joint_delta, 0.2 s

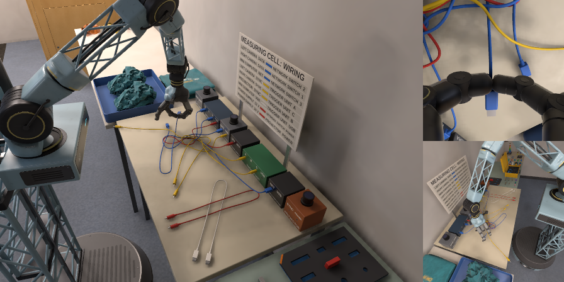R joints -10 53 38 106 -46 41 -79, 541 401 85, -6 -1 -100, -90 43 5, 0, tips 0 -13 158, 30 95 176, 0 8 160, -30 103 173. Torso joints 605. Base. Camera 413 -843 909, 19 76 -62, 97 -23 1

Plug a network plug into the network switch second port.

R480520476431558521632500t500507496i500500500m500490493r500505497 T501 B500500500
